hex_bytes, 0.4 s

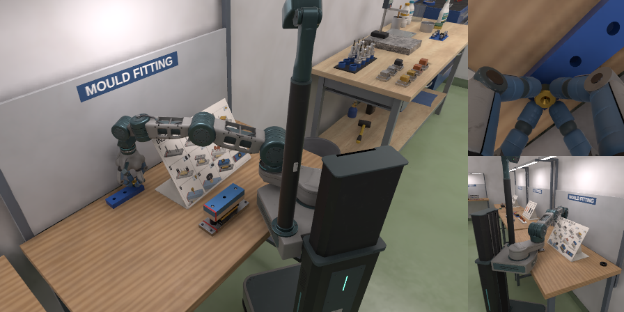R -413 921 1088, -5 100 5, -75 -7 66, 19, tips 0 -20 155, 19 0 155, 0 18 154, -19 0 155. Base. Camera 1819, 0 59 81, 100 1 0

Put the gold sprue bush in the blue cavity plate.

7FA7FD7C6800800800F84800800800800800800800800800800800800800800800
